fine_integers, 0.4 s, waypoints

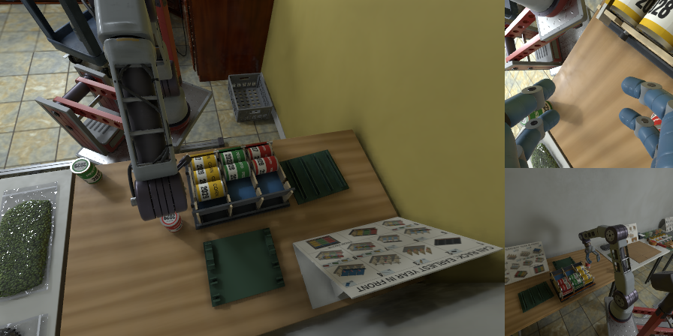R 525 -345 960, -44 36 -82, 83 -17 -52, 66, tips 19 -41 147, 18 41 147, -18 41 147, -18 -41 147. Base. Camera 791 -529 1561, -6 47 -88, 93 34 12
52526,-34469,95968,-20321,-15309,1871,6586,1854,-4098,14671,1842,4088,14664,-1842,4091,14683,-1842,-4063,14678,0,0,0

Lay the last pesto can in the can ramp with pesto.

45781,-36610,94575,-15707,-17097,-47,6596,1854,-4116,14671,1842,4120,14666,-1842,4125,14685,-1842,-4060,14679,1,1,-3
